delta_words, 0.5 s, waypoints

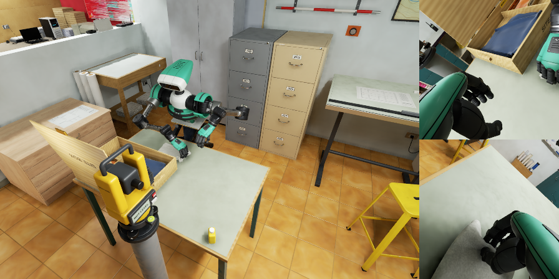R -202 1045 1256, 5 100 -3, 88 -6 -47, 7, tips 17 40 122, 21 62 125, 4 62 124, -12 58 122, -28 61 109. L -50 858 1142, -3 100 -2, 83 4 56, 41, tips 15 -19 124, 21 -74 125, 4 -75 125, -12 -75 122, -28 -78 109. Base. Camera 1862, -1 59 81, 100 1 0

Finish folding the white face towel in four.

R left 38 up 41 away 19 tipnear 6 tipright 11 close 7t500508497i500492498m501496499r500500500l500499500 L near 1 close 1t500500500i500500500m500500500r500500500l500500500 B500500500
